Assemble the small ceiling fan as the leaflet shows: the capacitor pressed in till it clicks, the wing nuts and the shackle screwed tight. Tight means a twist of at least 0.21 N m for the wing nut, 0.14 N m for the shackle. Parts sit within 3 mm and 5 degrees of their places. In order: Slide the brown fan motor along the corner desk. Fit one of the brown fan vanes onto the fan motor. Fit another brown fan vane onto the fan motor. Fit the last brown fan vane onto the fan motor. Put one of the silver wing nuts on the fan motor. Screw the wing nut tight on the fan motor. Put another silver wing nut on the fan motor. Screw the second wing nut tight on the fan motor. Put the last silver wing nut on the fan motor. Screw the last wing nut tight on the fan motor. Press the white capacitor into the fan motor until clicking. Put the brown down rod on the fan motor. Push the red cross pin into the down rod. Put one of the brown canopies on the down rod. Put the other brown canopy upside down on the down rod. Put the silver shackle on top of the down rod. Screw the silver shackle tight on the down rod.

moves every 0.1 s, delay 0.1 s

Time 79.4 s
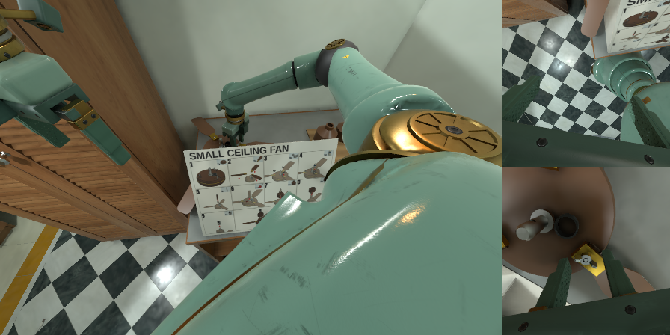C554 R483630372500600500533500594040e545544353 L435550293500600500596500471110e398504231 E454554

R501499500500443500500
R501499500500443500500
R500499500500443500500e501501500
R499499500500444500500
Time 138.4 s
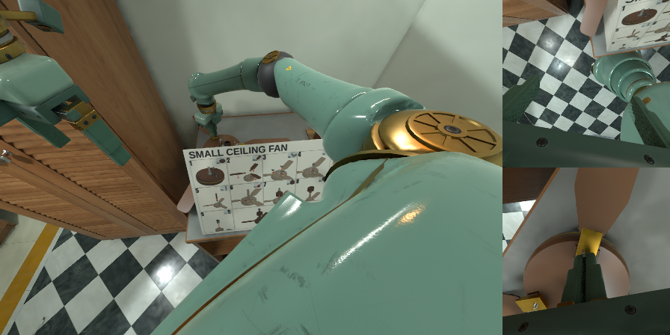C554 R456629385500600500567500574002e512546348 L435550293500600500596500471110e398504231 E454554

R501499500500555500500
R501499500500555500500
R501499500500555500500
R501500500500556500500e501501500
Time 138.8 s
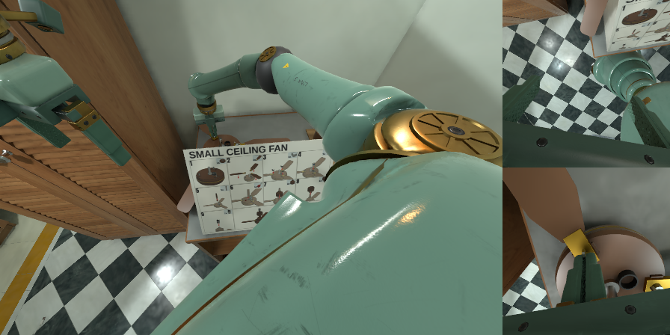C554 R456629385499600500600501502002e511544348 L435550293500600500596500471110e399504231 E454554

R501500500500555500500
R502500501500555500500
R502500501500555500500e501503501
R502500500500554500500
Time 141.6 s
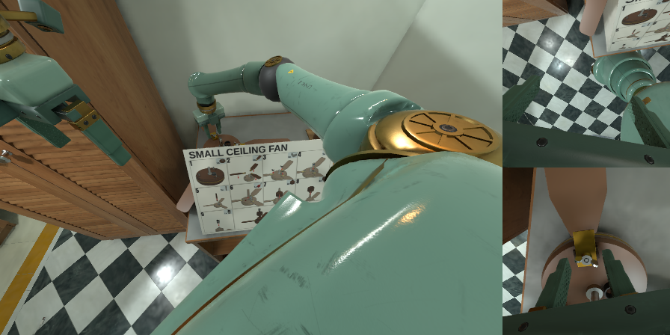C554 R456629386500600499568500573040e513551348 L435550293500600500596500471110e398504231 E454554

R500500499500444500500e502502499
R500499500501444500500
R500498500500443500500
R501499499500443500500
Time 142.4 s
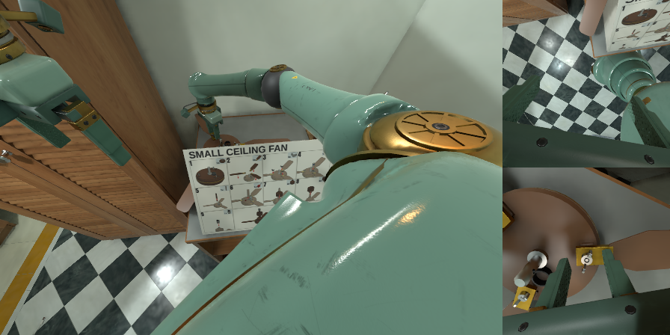C554 R456629386501600499420501560040e514554347 L435550293500600500596500471110e398504231 E454554

R500500499500444501500
R501500500500444501500e502501500
R501499501501443500500
R500498500501443500500
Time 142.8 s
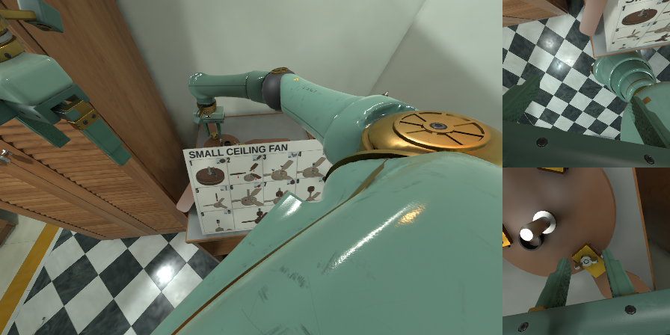C554 R456629386500600500402500481040e514555347 L435550293500600500596500471110e398504231 E454554

R500499499500444500500
R501500499500444500500
R500500499500449500500
R500499500500457500500e500500500
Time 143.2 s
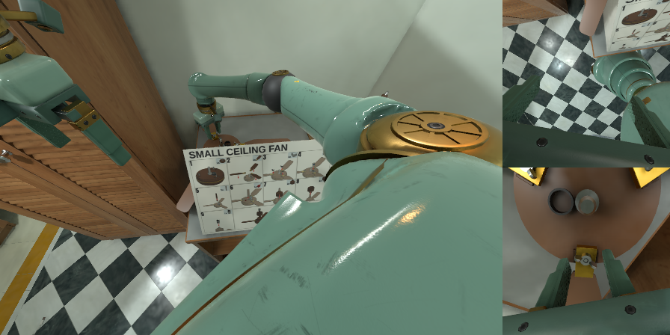C554 R456629386500600500448500414040e515557347 L435550293500600500596500471110e398504231 E454554

R500500499500471500460
R501500500500487500500
hold
R500499499
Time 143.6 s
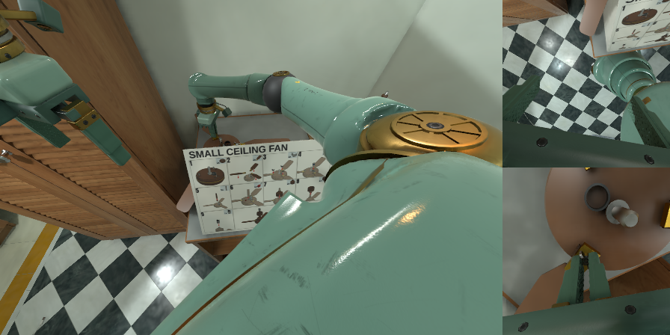C554 R456629386500600500481500402002e515557347 L435550293500600500596500471110e399504231 E454554

R500499499500508500500
R500499499500521500500
R500499499500536500500
R500499499500548500500
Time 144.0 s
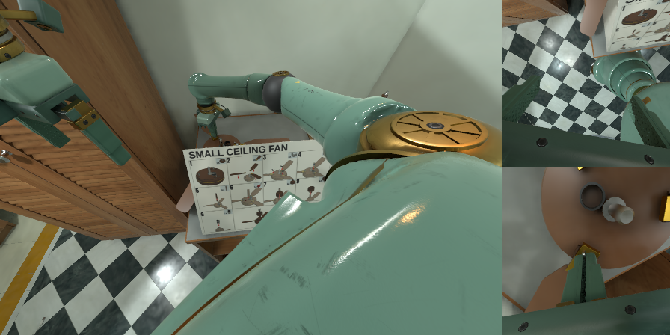C554 R456629386500600500461500408002e515557347 L435550293500600500596500471110e399504231 E454554

R500499499500554500500e499495501
R500499498500556500500
R500499498500557500500
R500499499500557500500
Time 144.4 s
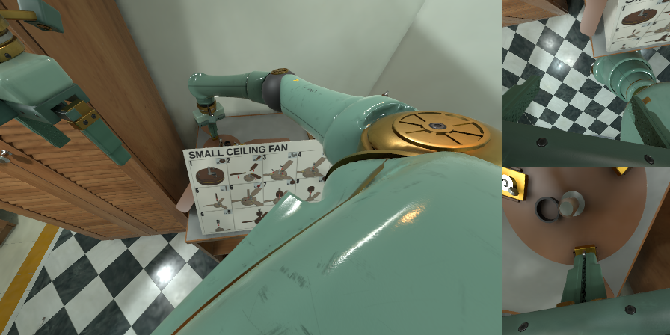C554 R456629386500600500407500464002e515555347 L435550293500600500596500471110e399504231 E454554

R500499499500557500500
R500498499500557500500e499494501
R501498499500557500500
R501499499500557500500
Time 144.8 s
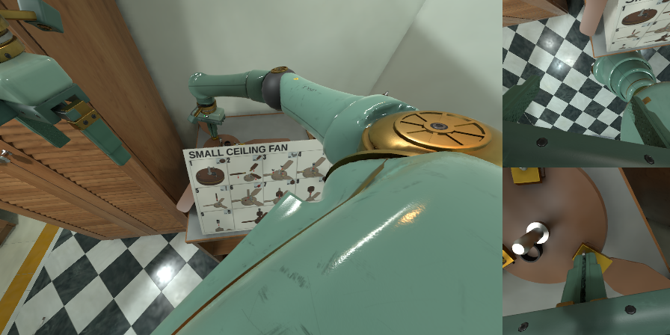C554 R456629385500600500411500546002e515554347 L435550293500600500596500471110e399504231 E454554

R501499499500556500500
R501499499500556500500e498494501
R500499499500557500500
R500499499500557500500
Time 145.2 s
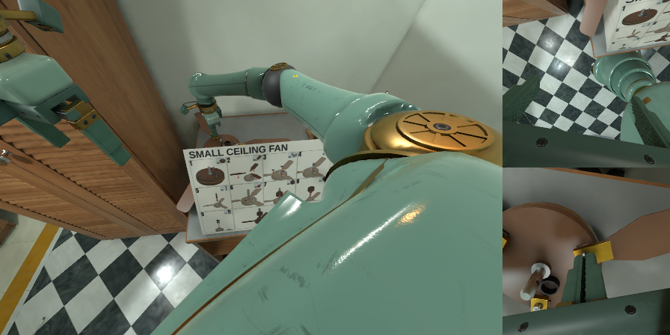C554 R456629385500600500475500597002e514552348 L435550293500600500596500471110e399504231 E454554

R501499499499557500500
R501499499499557500500
R501499499500557500500e498493501
R501499499500557500500
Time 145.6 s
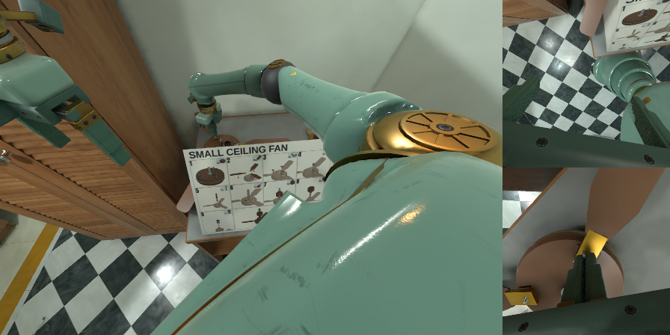C554 R456629385500600500555500583002e514550348 L435550293500600500596500471110e399504231 E454554

R501499499500557500500
R500499499500557500500
R500499499500557500500e496494500
R500499499500557500500
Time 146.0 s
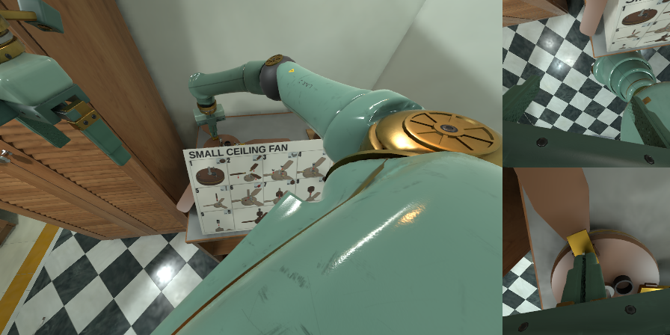C554 R456629386500600500599500514002e512548348 L435550293500600500596500471110e398504231 E454554

R500499499500556500500
R500499499500556500500
R500500499500557500500e496493498
R500500500500557500500
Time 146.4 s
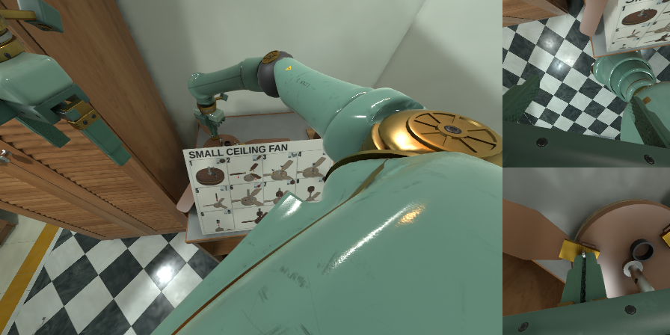C554 R456629386500600500577500436002e511546348 L435550293500600500596500471110e398504231 E454554

R500499500500552500500
R500499499500543500500
R500499499500529500500
R500499499501513500500
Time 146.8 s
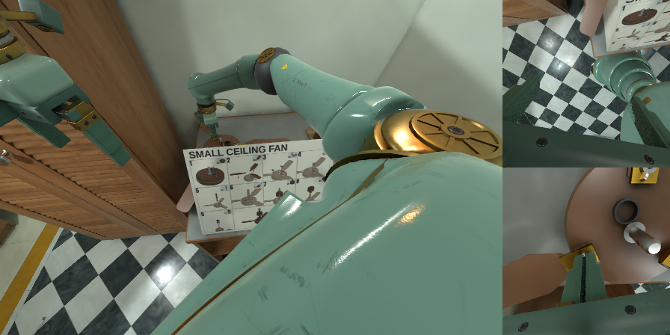C554 R456630386500600500517500401002e510545347 L435550293500600500596500471110e398504231 E454554

hold
R500499500500500500500
hold
hold
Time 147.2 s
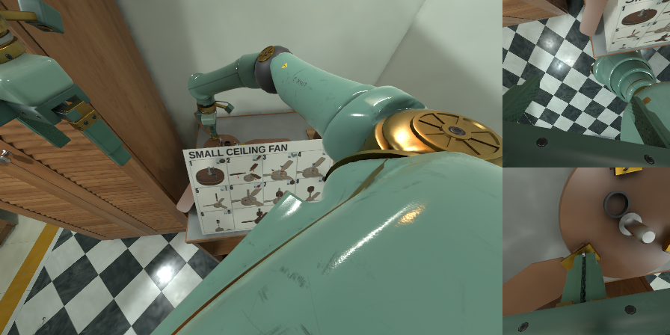C554 R456630386500600500511500401002e510545347 L435550293500600500596500471110e398504231 E454554

R500499500500500500538
hold
hold
R500500499
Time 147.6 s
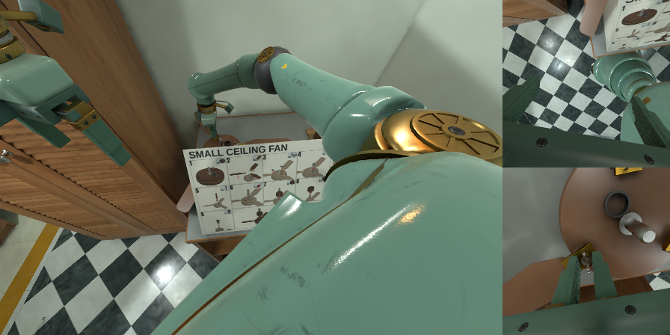C554 R456629386500600500511500401041e510545347 L435550293500600500596500471110e398504231 E454554

hold
hold
R501499500500492500500
R501499500500479500500
R501500499500465500500
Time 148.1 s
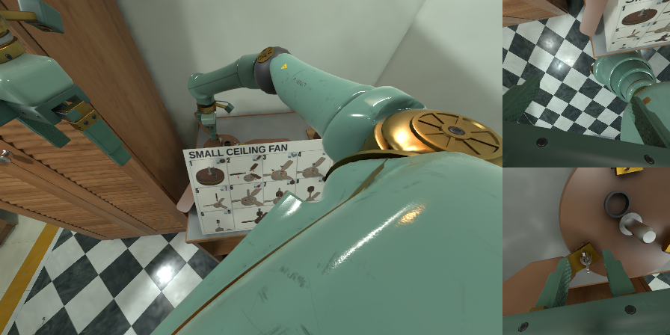C554 R456629386500600500519500402040e510545348 L435550293500600500596500471110e398504231 E454554

R500500499500453500500e502502500
R500499500500446500500
R500499500500444500500
R501499500500444500500
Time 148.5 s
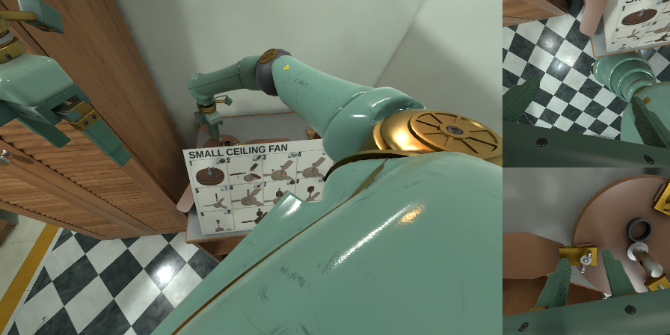C554 R456629386500600500578500438040e511547348 L435550293500600500596500471110e398504231 E454554

R500499500500443500500
R500499499500443500500e500503501
R500500499500444500500
R500500500500444500500
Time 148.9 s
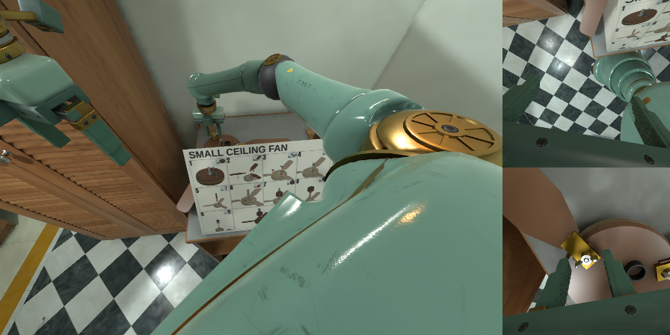C554 R456629385500600500599500517040e513549348 L435550293500600500596500471110e398504231 E454554

R501500500500443500500
R501500500500443500500
R500500499500444500500e500503500
R500500499500444500500
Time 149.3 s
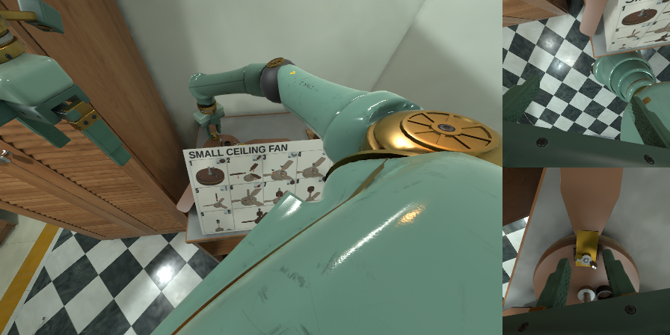C554 R456630385500600500553500585040e514551348 L435550293500600500596500471110e398504231 E454554

R500499499500443500500
R501499500500443500500
R501499500500444500500
R501500499500444500500e500501500
